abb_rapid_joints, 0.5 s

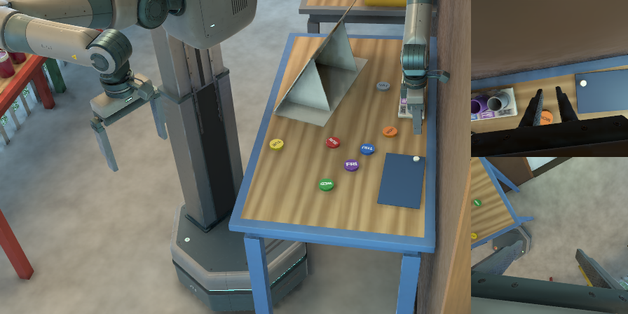R joints 6 110 0 116 111 -87 24, 410 -532 459, 0 0 -100, 0 -100 0, 128. L joints 79 47 -115 98 -112 59 -86, 585 328 61, 9 7 -99, 54 -84 0, 30. Torso joints 880. Base. Camera 1394 -998 1356, -59 44 -67, 67 73 -11
T_ROB_R: MoveAbsJ [6.1,110.2,-0.1,115.9,110.8,-86.8,24.2], vmax, fine, tool0;
T_ROB_R: g_MoveTo 128.0;
T_ROB_L: MoveAbsJ [79.1,46.8,-115.5,98.1,-111.8,58.8,-86.0], vmax, fine, tool0;
T_ROB_L: g_MoveTo 30.2;
Set_torso [879.9];
Set_base [0.0,0.0,0.0];

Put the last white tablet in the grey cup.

T_ROB_R: MoveAbsJ [6.4,110.2,-0.2,116.0,110.9,-86.9,24.2], vmax, fine, tool0;
T_ROB_L: MoveAbsJ [76.7,34.6,-113.5,86.1,-108.4,58.8,-86.2], vmax, fine, tool0;
